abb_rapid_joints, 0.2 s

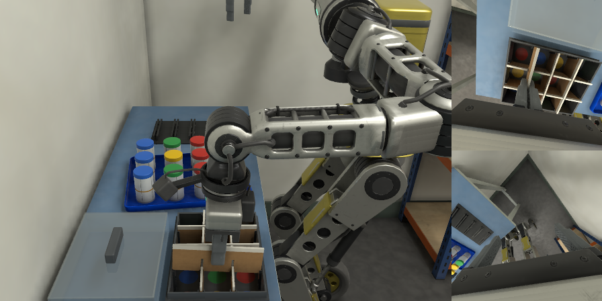R joints 110 73 -83 121 -71 110 -109, 331 -304 267, 0 0 -100, -34 -94 0, 110. L joints 108 111 -112 102 83 -83 2, 266 566 75, 7 1 -100, 16 -99 0, 2. Torso joints 382. Base. Camera 191 1054 533, 11 -87 -48, -99 -13 1
T_ROB_R: MoveAbsJ [109.9,73.3,-82.6,120.7,-70.7,109.6,-108.8], vmax, fine, tool0;
T_ROB_R: g_MoveTo 110.0;
T_ROB_L: MoveAbsJ [108.4,110.7,-111.8,102.0,82.6,-83.1,1.6], vmax, fine, tool0;
T_ROB_L: g_MoveTo 2.2;
Set_torso [382.1];
Set_base [0.0,0.0,0.0];

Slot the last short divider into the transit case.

T_ROB_L: MoveAbsJ [108.1,109.8,-112.3,101.2,82.9,-83.2,1.8], vmax, fine, tool0;
T_ROB_L: g_MoveTo 0.3;
Set_base [-0.2,0.0,0.0];
